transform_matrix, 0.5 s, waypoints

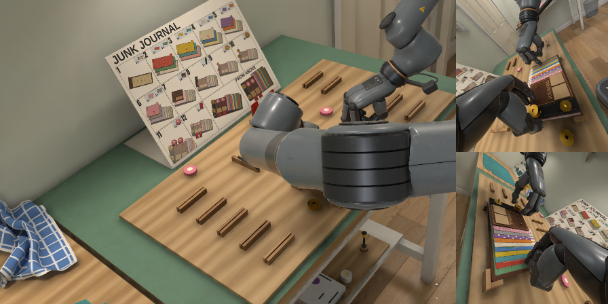R 463 -67 847, 13 9 -99, 78 61 16, 0, tips 24 44 81, 23 45 123, 6 43 75, -13 40 67. L 507 109 870, 0 0 -100, -19 98 0, 42, tips 17 -18 124, 26 -76 125, 6 -76 125, -13 -40 67. Base. Camera 117 865 1581, 49 -63 -61, -84 -52 -14
right matrix: -0.614 0.779 0.129 0.463 0.790 0.607 0.092 -0.067 -0.006 0.158 -0.987 0.847; gripper: 0.000; thumb: 0.024 0.044 0.081; index: 0.023 0.045 0.123; middle: 0.006 0.043 0.075; ring: -0.013 0.040 0.067
left matrix: -0.982 -0.189 0.000 0.507 -0.189 0.982 0.000 0.109 0.000 0.000 -1.000 0.870; gripper: 0.042; thumb: 0.017 -0.018 0.124; index: 0.026 -0.076 0.125; middle: 0.006 -0.076 0.125; ring: -0.013 -0.040 0.067
base: 0.000 0.000 0.000

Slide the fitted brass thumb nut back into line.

right matrix: -0.613 0.779 0.127 0.463 0.790 0.606 0.092 -0.067 -0.005 0.157 -0.988 0.846; thumb: 0.024 0.044 0.080; index: 0.024 0.047 0.124; ring: -0.013 0.040 0.068
left gripper: 0.031; thumb: 0.017 -0.023 0.124; index: 0.025 -0.069 0.125; middle: 0.006 -0.071 0.125; ring: -0.013 -0.040 0.066
